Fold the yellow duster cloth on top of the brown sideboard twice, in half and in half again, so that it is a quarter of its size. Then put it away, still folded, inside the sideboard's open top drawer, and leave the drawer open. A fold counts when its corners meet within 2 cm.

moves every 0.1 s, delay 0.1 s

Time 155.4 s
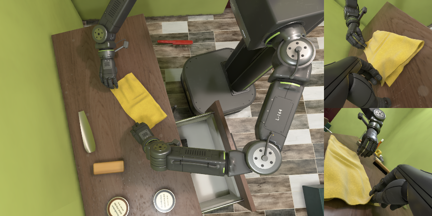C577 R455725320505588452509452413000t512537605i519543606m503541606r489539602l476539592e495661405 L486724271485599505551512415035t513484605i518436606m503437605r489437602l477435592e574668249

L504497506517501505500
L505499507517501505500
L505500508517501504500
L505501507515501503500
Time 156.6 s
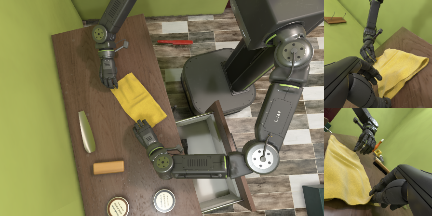C577 R455725320505588452509452413000t512537605i519543606m503541606r489539602l476539592e495661405 L487723276481593532548538421035t513484605i518436606m503437605r489437602l477435592e575673250

L495503510488500493500
L497502507
L498500506
L498500505500500501500
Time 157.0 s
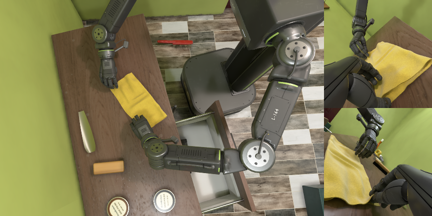C577 R455725320505588452509452413000t512537605i519543606m503541606r489539602l476539592e495661405 L485725279490598518550521416035t513484605i518436606m503437605r489437602l477435592e571670251

L499498504506500504500
L500497502512500507500
L502495500516500510500
L502495499518500511500
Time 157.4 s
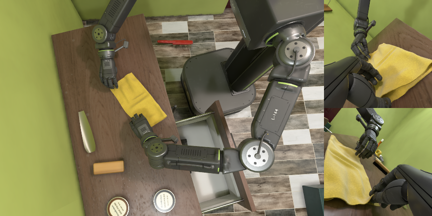C577 R455725320505588452509452413000t512537605i519543606m503541606r489539602l476539592e495661405 L484725281486596523549527417035t513485605i518436606m503437605r489437602l477435592e572671251

L502494500518500511500
L501494500516500510500
L501495501511500507500
hold
